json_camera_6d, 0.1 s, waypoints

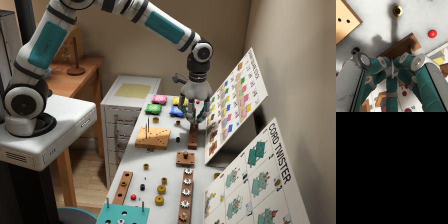R 95 19 1163, -3 87 49, 99 9 -10, 20, tips 0 -18 146, 17 -6 147, 11 15 147, -11 14 147, -17 -5 147. Base. Camera 658, 3 -87 -49
{"arm": {"position": [0.095, 0.019, 1.163], "rotation": [0.129, -0.485, 0.865, 0.991, 0.089, -0.098], "gripper": 0.020, "thumb": [0.000, -0.018, 0.146], "index": [0.017, -0.006, 0.147], "middle": [0.011, 0.015, 0.147], "ring": [-0.011, 0.014, 0.147], "little": [-0.017, -0.005, 0.147]}, "base": [0.000, 0.000, 0.000]}

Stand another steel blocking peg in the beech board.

{"arm": {"position": [0.094, 0.019, 1.164], "rotation": [0.129, -0.485, 0.865, 0.991, 0.089, -0.098], "gripper": 0.016, "thumb": [0.000, -0.015, 0.145], "index": [0.013, -0.004, 0.145], "middle": [0.008, 0.011, 0.145], "ring": [-0.008, 0.011, 0.145], "little": [-0.013, -0.004, 0.145]}, "base": [0.001, 0.000, 0.000]}
